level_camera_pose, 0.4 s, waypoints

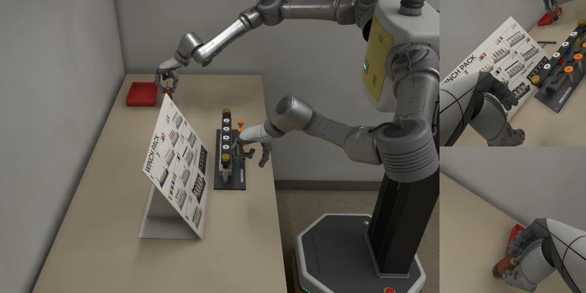R -224 888 1618, 0 100 0, -99 0 14, 24, tips 15 30 134, 25 70 135, 7 71 135, -11 47 60. L 94 794 1009, 0 100 0, 93 0 -36, 44, tips 14 -21 134, 26 -81 135, 7 -81 136, -11 -44 71. Base. Camera 988, 0 59 81, 100 0 0
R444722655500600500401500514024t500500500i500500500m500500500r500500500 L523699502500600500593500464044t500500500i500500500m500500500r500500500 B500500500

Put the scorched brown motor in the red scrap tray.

R445720670500600500404500528010t500519494i499492498m499489496 L523699502500600500593500463043
